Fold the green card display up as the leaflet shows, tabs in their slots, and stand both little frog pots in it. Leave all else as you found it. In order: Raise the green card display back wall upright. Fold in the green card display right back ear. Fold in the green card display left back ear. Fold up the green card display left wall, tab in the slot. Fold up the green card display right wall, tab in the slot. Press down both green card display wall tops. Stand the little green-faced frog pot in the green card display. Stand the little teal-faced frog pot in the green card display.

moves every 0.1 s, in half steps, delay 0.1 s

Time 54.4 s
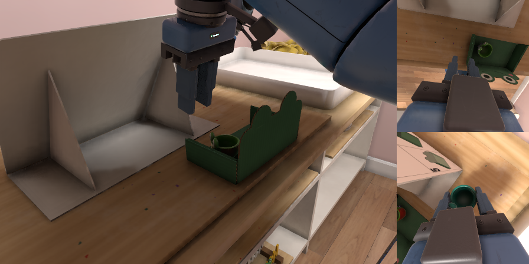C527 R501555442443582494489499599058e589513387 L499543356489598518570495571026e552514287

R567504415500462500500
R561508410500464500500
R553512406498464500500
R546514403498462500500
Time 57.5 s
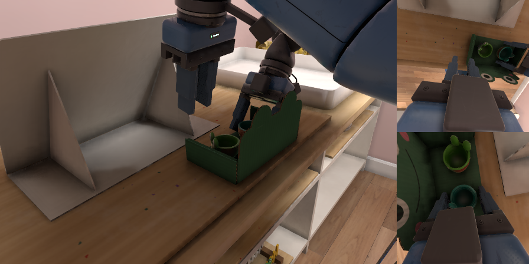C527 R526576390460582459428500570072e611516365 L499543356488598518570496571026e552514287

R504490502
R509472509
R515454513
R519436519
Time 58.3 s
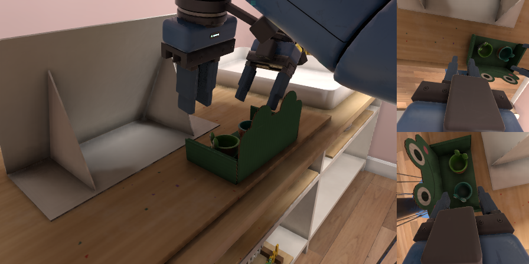C527 R528557395459582459429499570068e611516365 L499543356488598518570496571026e552514287

R475432506
R482450505
R488468503
hold
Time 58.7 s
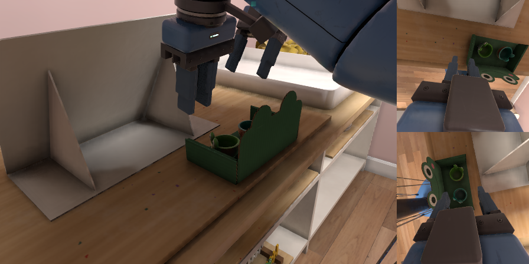C527 R523542397460582459429500570068e605516371 L499543356488598518570495571026e552514287

hold
hold
hold
hold
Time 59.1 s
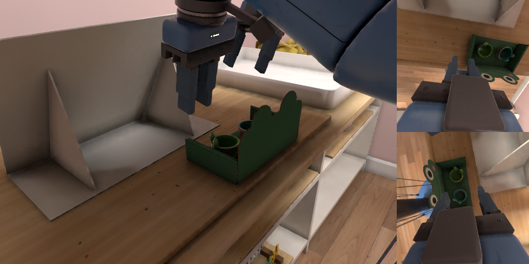C527 R523540397460582459428500570068e604516371 L499543356488598518570496571026e552514287

hold
hold
R500498500
hold
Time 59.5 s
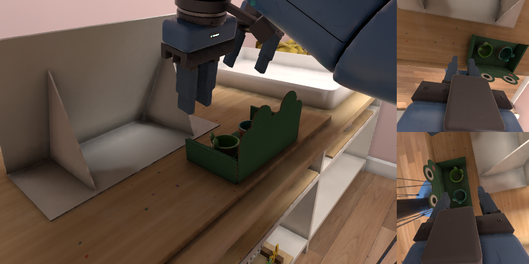C527 R523540397460582459428500570068e604516371 L499543356488598518570496571026e552514287

hold
hold
hold
hold
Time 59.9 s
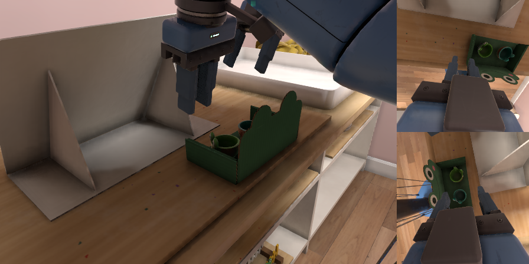C527 R523540397460582459428500570068e604516371 L499543356488598518570496571026e552514287

done
